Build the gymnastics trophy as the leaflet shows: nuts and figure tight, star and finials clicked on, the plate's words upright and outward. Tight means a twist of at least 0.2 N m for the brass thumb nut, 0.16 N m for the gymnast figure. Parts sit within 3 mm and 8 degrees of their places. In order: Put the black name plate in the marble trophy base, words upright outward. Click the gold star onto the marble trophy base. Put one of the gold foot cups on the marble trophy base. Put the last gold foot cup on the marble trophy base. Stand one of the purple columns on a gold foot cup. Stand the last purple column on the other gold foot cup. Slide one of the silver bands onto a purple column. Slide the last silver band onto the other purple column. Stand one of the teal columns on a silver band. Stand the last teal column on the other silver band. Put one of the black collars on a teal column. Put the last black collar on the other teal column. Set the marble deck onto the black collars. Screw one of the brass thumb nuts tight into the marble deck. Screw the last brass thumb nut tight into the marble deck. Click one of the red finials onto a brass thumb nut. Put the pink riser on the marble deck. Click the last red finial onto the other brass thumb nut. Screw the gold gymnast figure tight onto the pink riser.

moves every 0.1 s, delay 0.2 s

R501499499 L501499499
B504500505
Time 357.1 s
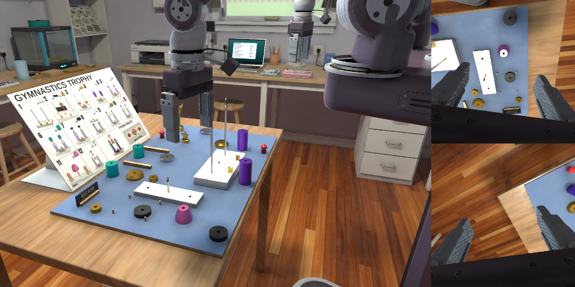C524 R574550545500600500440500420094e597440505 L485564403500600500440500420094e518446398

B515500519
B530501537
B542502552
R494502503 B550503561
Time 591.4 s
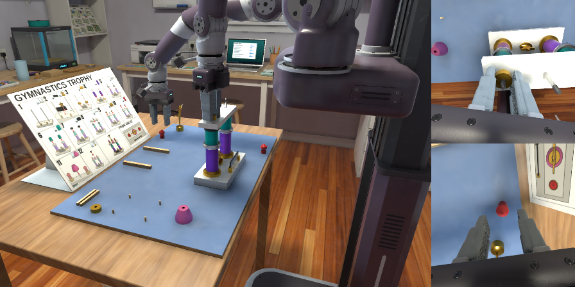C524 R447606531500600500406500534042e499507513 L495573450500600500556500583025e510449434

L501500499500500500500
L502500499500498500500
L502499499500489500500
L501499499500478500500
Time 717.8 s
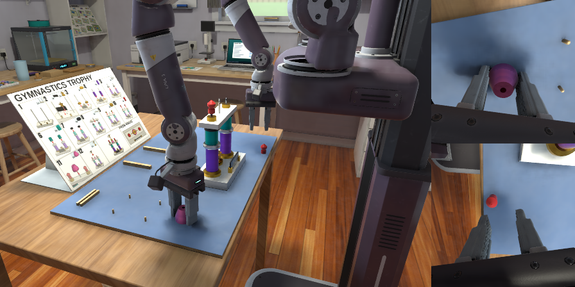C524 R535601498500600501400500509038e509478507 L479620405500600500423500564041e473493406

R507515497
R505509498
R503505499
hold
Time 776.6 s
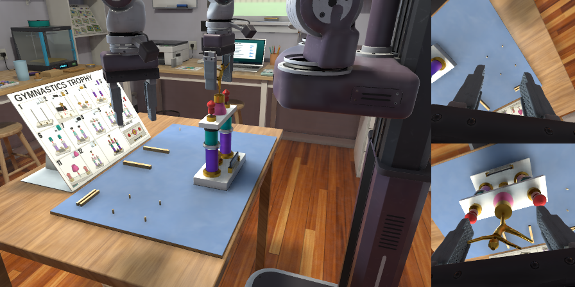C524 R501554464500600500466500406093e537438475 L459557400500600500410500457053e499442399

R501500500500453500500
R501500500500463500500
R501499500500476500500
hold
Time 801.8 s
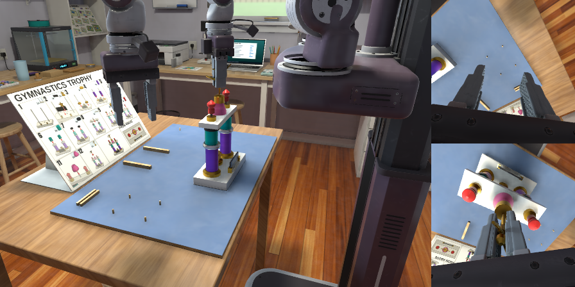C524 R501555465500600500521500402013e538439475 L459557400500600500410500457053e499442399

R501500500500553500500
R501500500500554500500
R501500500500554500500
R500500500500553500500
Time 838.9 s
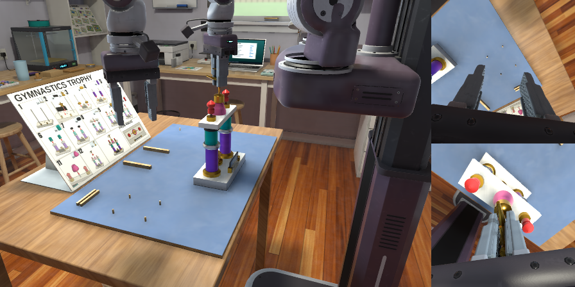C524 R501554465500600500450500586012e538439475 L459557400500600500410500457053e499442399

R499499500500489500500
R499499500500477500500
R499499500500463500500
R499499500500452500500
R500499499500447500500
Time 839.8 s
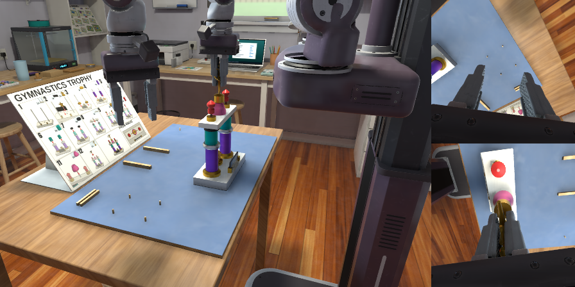C524 R501554465499600500404499526012e538438475 L459557400500600500410500457053e499442399

R501499499500446500500
R502499499501446500500
R502499499501447500500
R502499500501447500500
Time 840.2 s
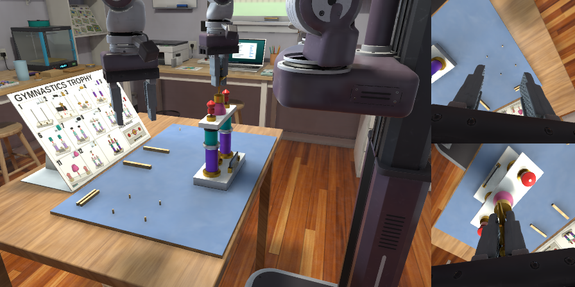C524 R500554465500600499418499443011e538438476 L458557400500600500410500457053e499442399

R502499500501446500500
R502500501501446500500
R502499501501446500500
R503499501500446500500
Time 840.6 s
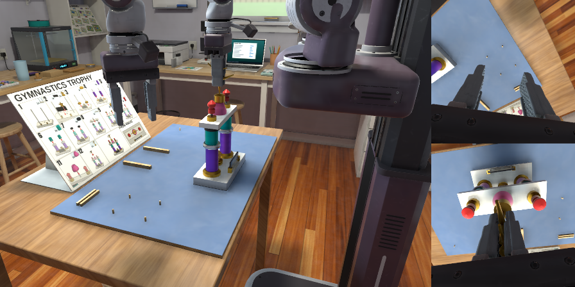C524 R500554464500600500481500402010e538439475 L458557400500600500410500457053e499442398

R503499502500446501500
R503499502500446501500
R503499502500447501500
R503499502500447501500
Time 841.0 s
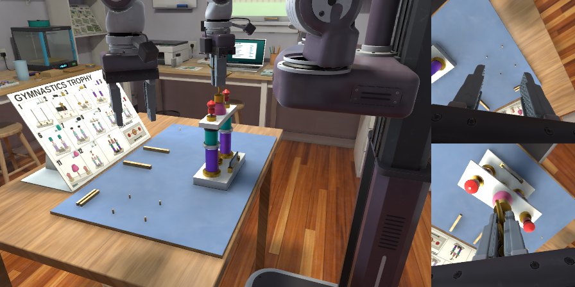C524 R500554464501600500547499412010e538439475 L458557399500600500410500457053e499442398

R502499502500446501500
R502499502500446501500
R502499502499447501500
R502499502499447500500
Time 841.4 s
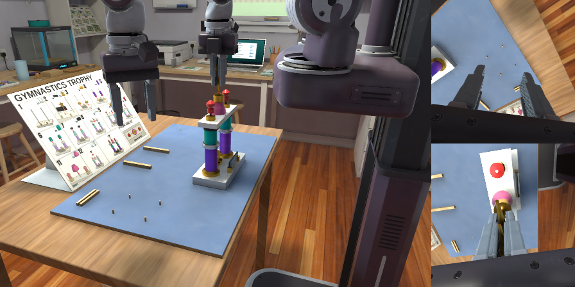C524 R500554464501600501598499479010e538439475 L458557400500600500410500457053e499442399

R501499502499446500500
R501499502499446500500
R501499501499446500500
R501499501499446500500
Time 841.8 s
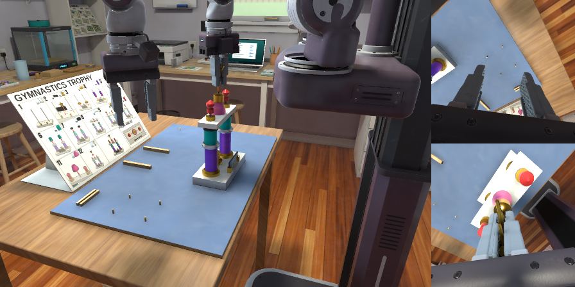C524 R501554464500600501585499553010e538439475 L459557400500600500410500457053e499442399

R500499501499448500500
R500499501499457500500
R500499500499469500540
R500499500499483500540
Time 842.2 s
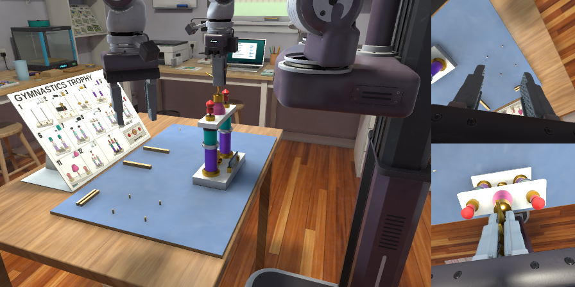C524 R501554465500600501523499597010e538438475 L459557400500600500410500457053e499442399

R500499500500494499540
R501500500500499499540
R502499500500500500540
hold
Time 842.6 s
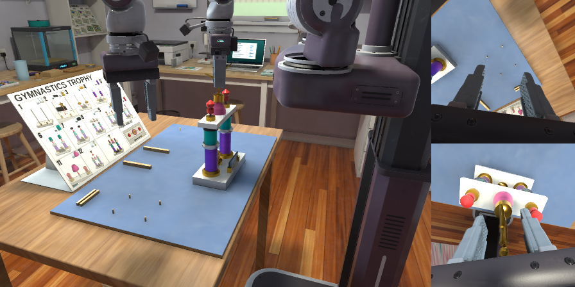C524 R500553465500600501494499600054e538438475 L459557400500600500410500457053e499442399

R502499500500502500500
R501500500500511500500
R501500500500523500500
R501499501500536501500
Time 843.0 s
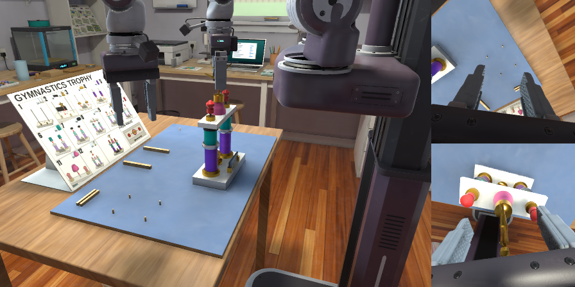C524 R501553464500600501495499600094e538438475 L459557400500600500410500457053e499442398

R501499501500547501500
R502499500500552500500
R502499500500553500500
R501499500500552500500
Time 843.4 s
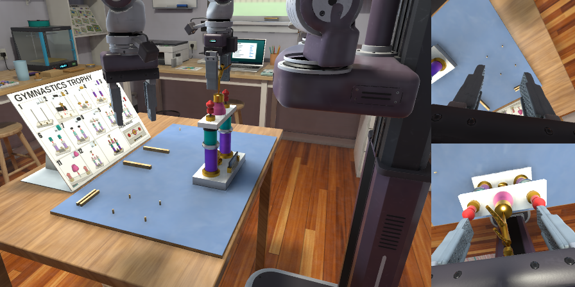C524 R500554465500600501543500590094e538438475 L458557400500600500410500457053e499442399

R501499500500552500500
R501499500500553501500
R502500500500553501500
R502500500500553500500
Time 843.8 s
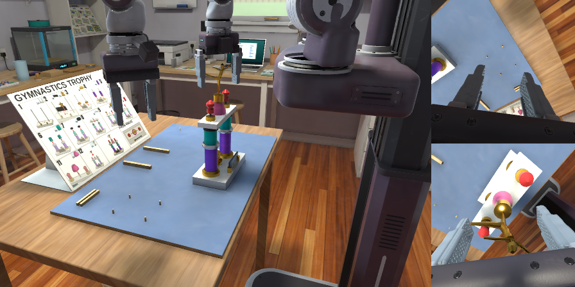C524 R500553464500600500590499544094e538438475 L459557400500600500410500457053e499442399

R501499501500553500500
R501499501500552500500
R501499501500552500500
R501499500500553500500
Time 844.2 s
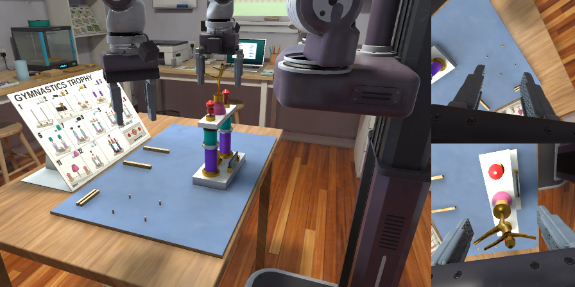C524 R500554464500600500591500459094e538439475 L459557400500600500410500457053e499442399

R501499500500553501500
R502500501500552501500
R502500501499552500500
R501499500499553500500
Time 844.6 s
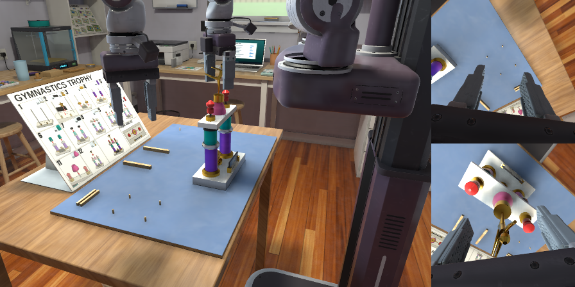C524 R500553464500600501536501407094e538439475 L459557400500600500410500457053e499442399

R501499500500553500500
R502499500500553500500
R502499500500553500500
R502499501500552501500
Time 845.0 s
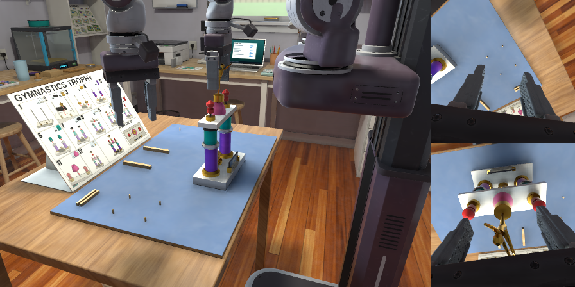C524 R500554464500600500461500408094e538439475 L459557400500600500410500457053e499442399

R501500501500552501500
R501500500500553500500
R502499500500553500500
R502499500500553500500
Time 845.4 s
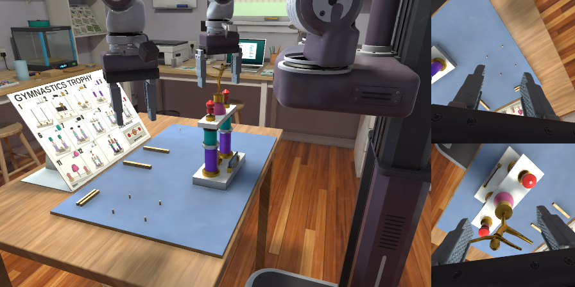C524 R500554465500600500408500461094e538439475 L459557400500600500410500457053e499442399

R502499500500553501500
R501499500500552501500
R501499500500550500500
R501500501500542500500
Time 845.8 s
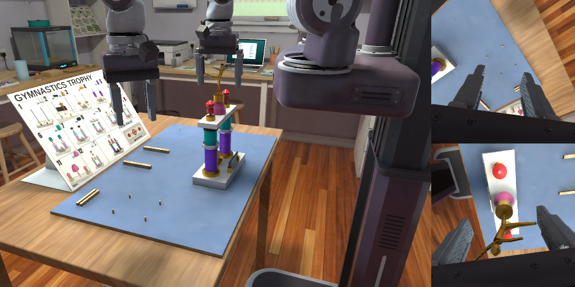C524 R501554464500600500407500537094e538439475 L459557400500600500410500457053e499442399

R501500501500531500500
R501499501500516501500
R501499500500505501500
R502499500
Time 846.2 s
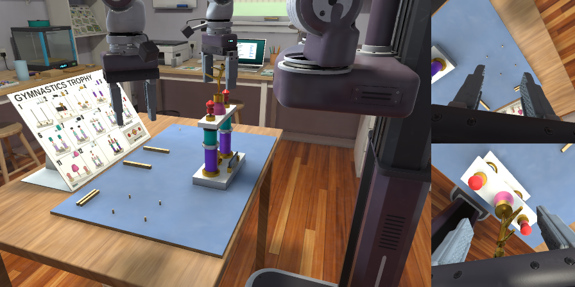C524 R500554464500600500442500582094e538439475 L459557400500600500410500457053e499442399

R502499500500500500460
R502499501500500500460
R501500501500500500460
R501500501500500500460
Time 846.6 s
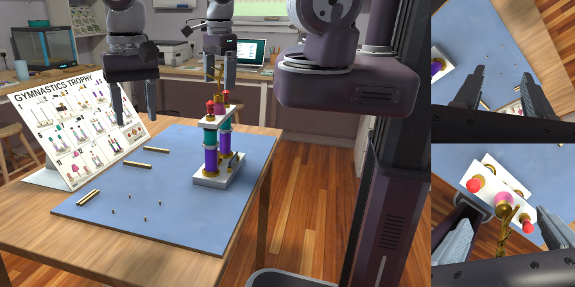C524 R500554464500600500450500587083e538439475 L459557400500600500410500457053e499442399

R501499500500500500460
R502499500500500500491
R500499499500500500494
R500499498500499500494
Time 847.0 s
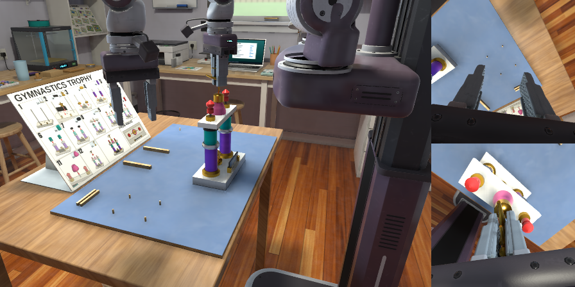C524 R501554465500600500450500587011e538439476 L459557400500600500410500457053e499442399

R500499498500499500495
hold
hold
hold
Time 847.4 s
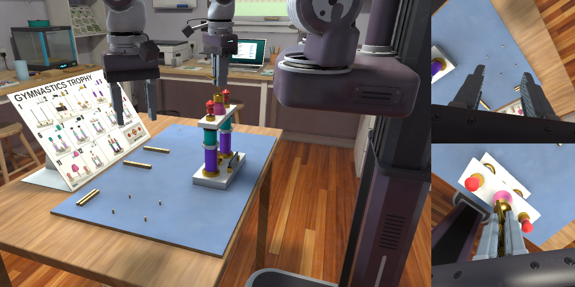C524 R501554465499600501450499586010e538438475 L459557400500600500410500457053e499442399

hold
R499499498500489499500
R499499498500477499500
R500499498500463499500
R500499498500452499500
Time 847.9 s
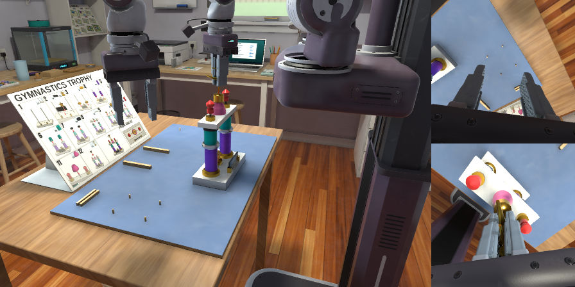C524 R501554465499600501441499581010e538438475 L459557400500600500410500457053e499442399

R500499498500447499500
R501499498500446499500
R501499498500446499500
R502499498500446499500
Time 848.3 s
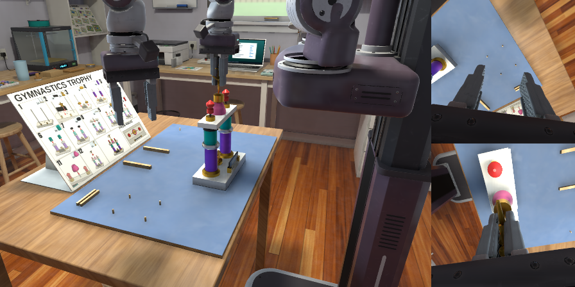C524 R500554465499600500406499535010e538438475 L459557400500600500410500457053e499442399

R502499498501447499500
R502499498501447500500
R501499498501446500500
R501499498501446500500
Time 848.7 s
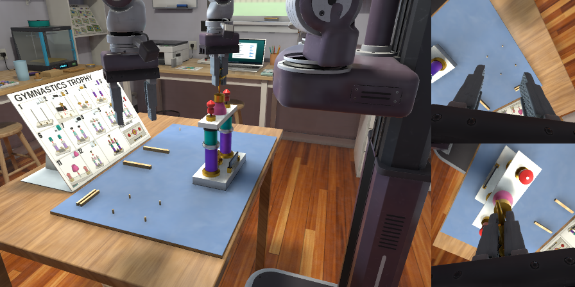C524 R500553465500600500413499451010e538438476 L459557400500600500410500457053e499442398

R501499499501446500500
R501499499501446500500
R501499500501446500500
R502499500501446500500
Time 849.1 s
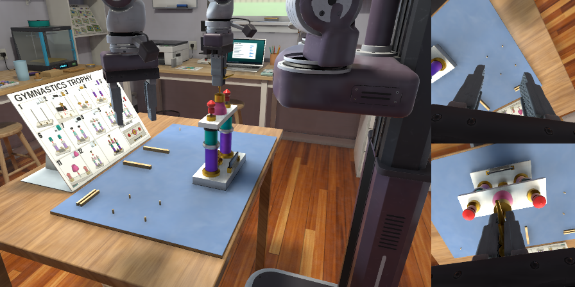C524 R500553465500600500472500404010e538438476 L458557400500600500410500457053e499442398

R502499500501446500500
R503499501500446500500
R503499501500446501500
R503499501500446501500
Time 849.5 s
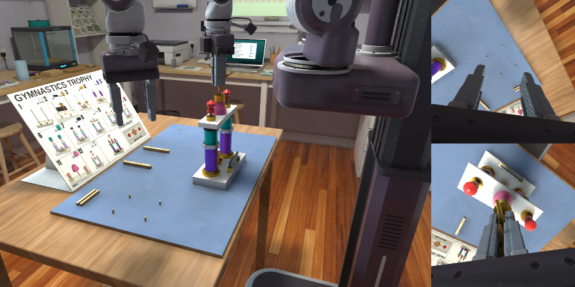C524 R500553464501600500539500408010e538439475 L458557400500600500410500457053e499442398

R503499502500446501500
R502500502500448501500
R501500501500458500500
R500500501500469499500
